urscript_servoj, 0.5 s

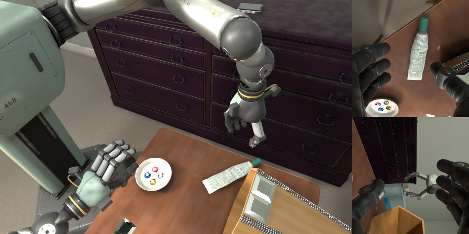R joints 61 63 -97 125 12 17 57, 448 -7 163, 23 97 1, -4 0 100, 70, tips 0 -45 145, 23 42 147, 0 43 146, -23 43 147. L joints 111 16 -124 55 -75 32 -89, 694 210 149, 5 -3 -100, 79 -61 6, 53, tips 0 36 145, 23 -34 147, 0 -35 147, -23 -34 147. Torso joints 497. Camera 757 -224 698, -37 56 -75, 88 47 -8
servoj([1.0599, 1.1037, -1.6951, 2.1758, 0.2069, 0.3044, 0.9913]) # right
rq_move(113) # right
set_thumb([0.000, -0.045, 0.145]) # right
set_index([0.023, 0.042, 0.147]) # right
set_middle([0.000, 0.043, 0.146]) # right
set_ring([-0.023, 0.043, 0.147]) # right
servoj([1.9369, 0.2785, -2.1604, 0.9629, -1.3056, 0.5526, -1.5532]) # left
rq_move(148) # left
set_thumb([0.000, 0.036, 0.145]) # left
set_index([0.023, -0.034, 0.147]) # left
set_middle([0.000, -0.035, 0.147]) # left
set_ring([-0.023, -0.034, 0.147]) # left
set_torso([0.497])

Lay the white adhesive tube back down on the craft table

rq_move(114) # right
set_index([0.023, 0.043, 0.147]) # right
servoj([1.9482, 0.2753, -2.1632, 0.9587, -1.3197, 0.5649, -1.5618]) # left
rq_move(134) # left
set_thumb([0.000, 0.040, 0.145]) # left
set_index([0.023, -0.038, 0.147]) # left
set_middle([0.000, -0.038, 0.147]) # left
set_ring([-0.023, -0.038, 0.147]) # left
